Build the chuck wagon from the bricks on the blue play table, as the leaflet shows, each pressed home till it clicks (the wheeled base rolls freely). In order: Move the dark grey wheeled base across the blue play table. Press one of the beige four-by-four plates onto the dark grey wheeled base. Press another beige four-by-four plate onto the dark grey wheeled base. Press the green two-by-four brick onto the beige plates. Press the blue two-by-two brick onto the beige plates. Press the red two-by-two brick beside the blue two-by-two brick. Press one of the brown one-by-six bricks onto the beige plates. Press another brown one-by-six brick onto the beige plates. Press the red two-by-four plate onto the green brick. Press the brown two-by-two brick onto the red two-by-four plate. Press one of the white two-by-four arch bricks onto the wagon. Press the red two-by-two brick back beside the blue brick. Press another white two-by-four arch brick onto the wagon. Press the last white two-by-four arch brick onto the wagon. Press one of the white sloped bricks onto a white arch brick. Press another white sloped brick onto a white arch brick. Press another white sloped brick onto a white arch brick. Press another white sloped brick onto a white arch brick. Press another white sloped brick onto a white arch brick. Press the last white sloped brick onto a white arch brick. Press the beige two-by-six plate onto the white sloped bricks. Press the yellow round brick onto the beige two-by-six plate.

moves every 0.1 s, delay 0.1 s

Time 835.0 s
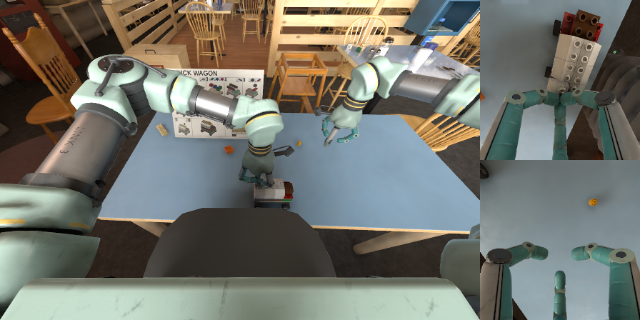C552 R586606358500600501568500573040t500472633i524514633m475514633e620538296 L514612317503600496568495427004t500510633i509495633m491495632e444537324 E500552

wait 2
L500500498500499500500
L501500498
L501501498
L501500498500499500500
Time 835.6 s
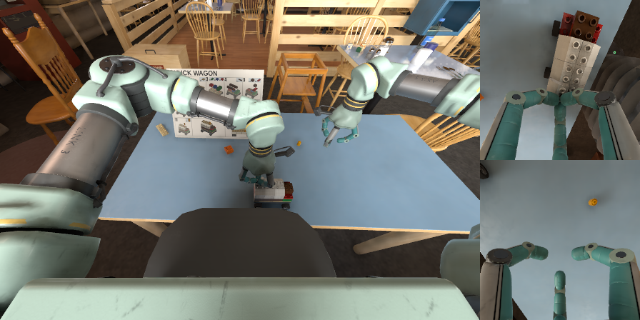C552 R586606358500600501568500573040t500472633i524514633m475514633e620538296 L515612316503600496569495428004t500510633i509495633m491495632e445537324 E500552

L500500498
hold
hold
L499499499
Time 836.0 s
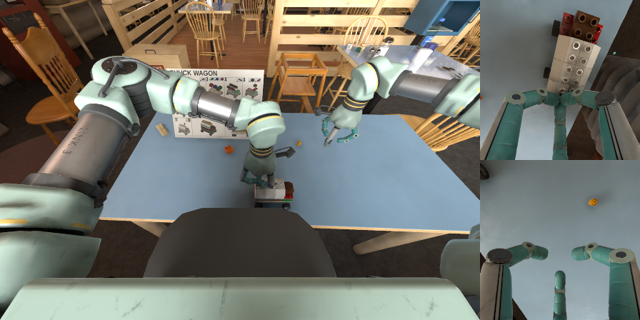C552 R586606358500600501568500573040t500472633i524514633m475514633e620538296 L515612316503600496569495428004t500510633i509495633m491495632e445538324 E500552

hold
hold
L499500499
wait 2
L499500499
hold
L499500499
L499500499
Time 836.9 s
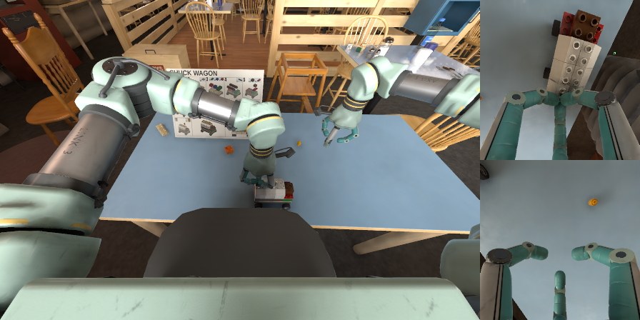C552 R586606358500600501568500573040t500472633i524514633m475514633e620538296 L515613316503600496569495428004t500510633i509495633m491495632e445538324 E500552

L499500499
L499500499
L499501499
hold
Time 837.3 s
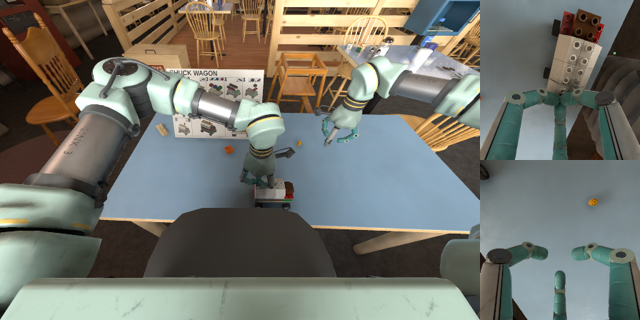C552 R586606358500600501568500573040t500472633i524514633m475514633e620538296 L515613316503600496569495428004t500510633i509495632m491495632e445538324 E500552

hold
L499499499
hold
hold
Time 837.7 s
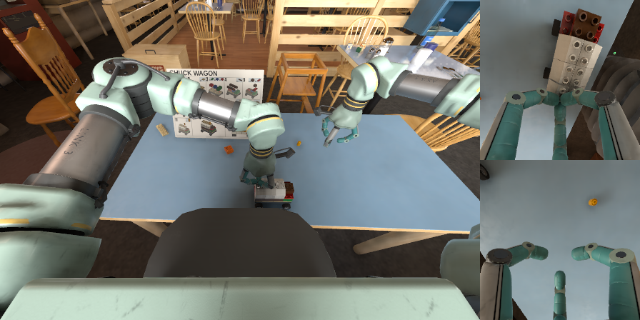C552 R586606358500600501568500573040t500472633i524514633m475514633e620538296 L515613316503600496569495428004t500510632i509495632m491495632e445538324 E500552

hold
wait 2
Lt500494496i492505494m507503495
L499498499t500499499i498501499m501501499
Lt500501500i501499500m499499500
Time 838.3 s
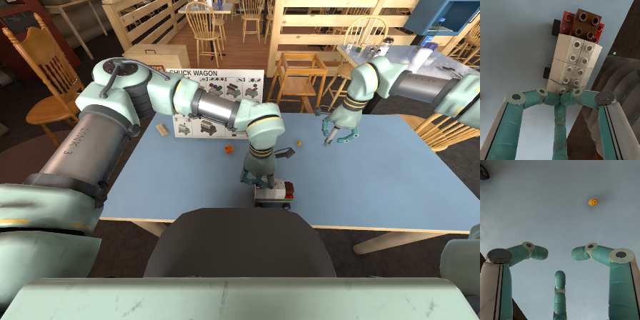C552 R586606358500600501568500573040t500472633i524514633m475514633e620538296 L515613316503600496569495428004t500510633i509495632m491495633e445538324 E500552

Lt500503500i502499500m498499500
Lm498499500
Li502499500m498499500
hold
L500497499
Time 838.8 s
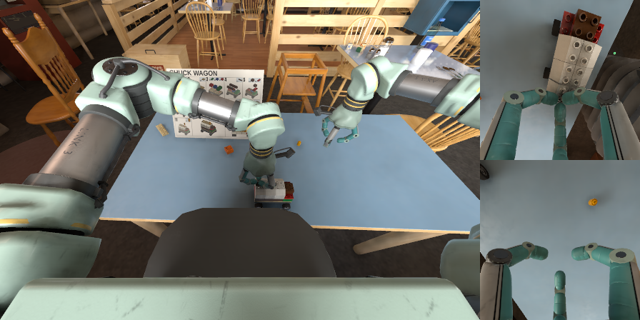C552 R586606358500600501568500573040t500472633i524514633m475514633e620538296 L515613316503600496569495428009t500513633i511494632m489494633e445538324 E500552

L500496499
L500495499
L499495499
L499495499
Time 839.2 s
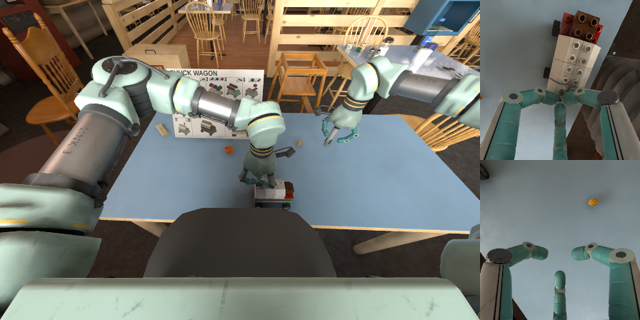C552 R586606358500600501568500573040t500472633i524514633m475514633e620538296 L515612316503600496569495428009t500513633i511494632m489494633e445538324 E500552

hold
L499497499
hold
hold
L501498500501495501500t500495500i496502500m504502500
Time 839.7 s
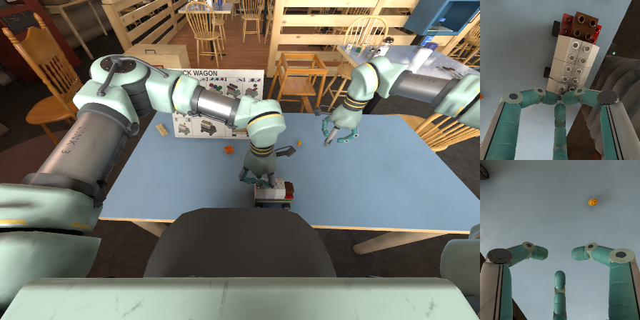C552 R586606358500600501568500573040t500472633i524514633m475514633e620538296 L515611316503600496569495428009t500513633i511494632m489494633e445537324 E500552

L502498501501490501500
L503498501502486502500t500495500i496503500m504502500
L504498500502485502500t500495500i496503500m505502500
L504498499502484502500t500499500i499501500m501500500
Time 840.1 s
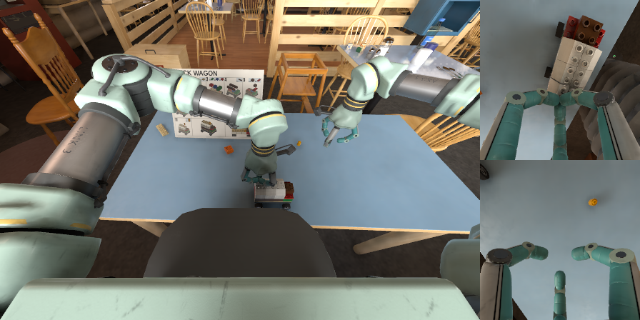C552 R586606358500600501568500573040t500472633i524514633m475514633e620538296 L516611317503600497575496434001t500508633i508495633m492495633e446537324 E500552

L504498499502485502500t500496498i495503497m505503497
L503498500502489501500t500493494i490506492m509506492
Lt500489492i487508489m513508489
Li486508488
